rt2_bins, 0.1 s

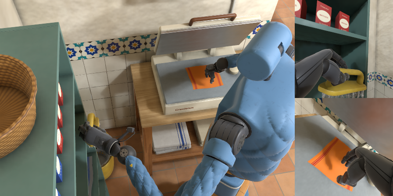R 360 -417 53, -8 6 -100, 72 -69 -10, 40, tips 17 18 124, 26 75 125, 6 75 125, -15 75 121. L 522 422 405, 76 -39 -52, -64 -53 -55, 15, tips 17 -31 123, 25 -61 125, 6 -65 125, -13 -57 121. Camera -81 843 1431, 38 -51 -77, -81 -58 -1

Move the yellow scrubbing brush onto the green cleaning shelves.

0 128 128 128 128 128 128 147 128 128 128 128 128 128 128 128 128 128 128 128 139 140 127 128 128 128 254 128 128 128 128 128 128 128 128 128 128 128 128
